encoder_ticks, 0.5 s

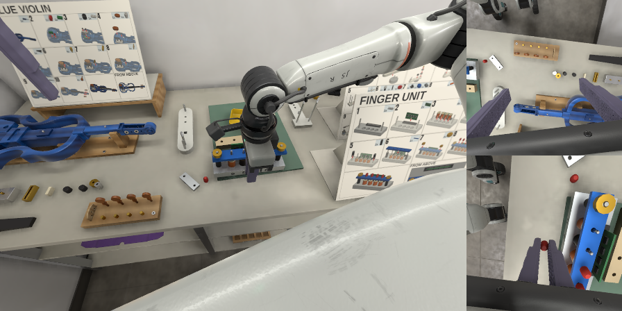R joints 103 45 -111 125 -89 76 3, 357 -167 83, 0 -1 -100, 97 -25 0, 14. L joints 112 37 -81 81 -75 115 -131, 483 219 346, 0 0 -100, 0 100 0, 128. Torso joints 399. Base. Head -22 53. Camera 139 -28 509, 56 -22 -80, -37 -93 0
3219,2556,786,3471,1031,2907,2082,14,3324,2464,1131,2965,1197,3353,557,128,399,0,0,2048,1799,2651

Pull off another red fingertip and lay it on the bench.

3122,2535,735,3455,910,2843,2120,10,3324,2464,1131,2965,1197,3353,557,128,399,0,0,2048,1799,2651
